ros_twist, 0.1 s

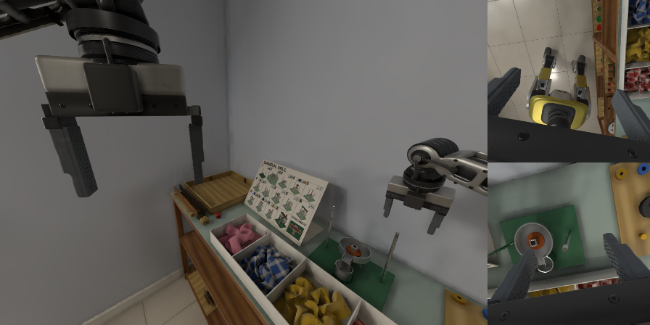R 364 -585 1100, 9 -22 -97, -93 -37 0, 80. L 340 32 1316, 0 0 -100, 0 -100 0, 110. Base. Camera 129 -28 1393, 91 -28 -30, -29 -96 0

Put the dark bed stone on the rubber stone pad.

right_twist: {linear: {x: -0.201, y: -0.089, z: -0.051}, angular: {x: -0.24, y: -0.09, z: -0.62}}
right_gripper: {position: 0.080}
left_twist: {linear: {x: 0.000, y: 0.000, z: 0.000}, angular: {x: 0.00, y: 0.00, z: 0.00}}
left_gripper: {position: 0.110}
cmd_vel: {linear: {x: 0.000, y: 0.000}, angular: {z: 0.00}}
